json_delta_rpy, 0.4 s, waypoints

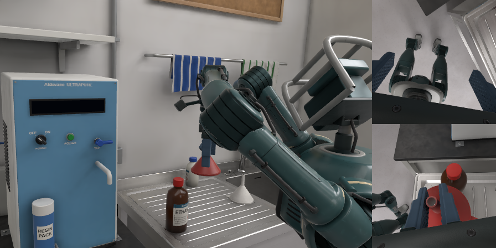R 409 -348 317, 37 60 -71, 85 -53 0, 16. L 353 -8 383, 0 0 -100, 0 -100 0, 110. Camera 259 817 617, 19 -97 -18, -98 -20 5

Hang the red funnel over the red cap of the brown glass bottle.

{"right": {"position": {"x": 72.1, "y": 47.2, "z": -3.9}, "rotation": {"roll": 0.0, "pitch": -0.2, "yaw": 1.9}, "grip": 0.00}, "left": {"position": {"x": -0.5, "y": -0.4, "z": 0.2}}}
